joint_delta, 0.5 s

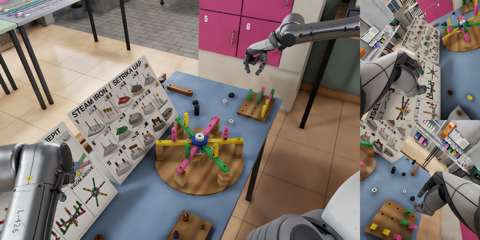R joints 104 64 -107 90 108 -35 8, 763 -267 182, 0 1 -100, 84 54 0, 10, tips 16 32 134, 17 69 136, 7 47 80, -11 43 71. L joints 110 120 -103 119 110 -55 -7, 484 532 244, 0 0 -100, -92 40 0, 32, tips 15 -27 134, 25 -75 135, 7 -75 135, -11 -44 71. Torso joints 627. Base. Camera -8 464 804, 68 -34 -66, -46 -89 -2

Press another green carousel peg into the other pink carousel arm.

R431473497452502546448499t500500500i500500500m500500500r500500500 L502500503499502495500499t500501500i500501500m500500500r500500500 T497 B500500500
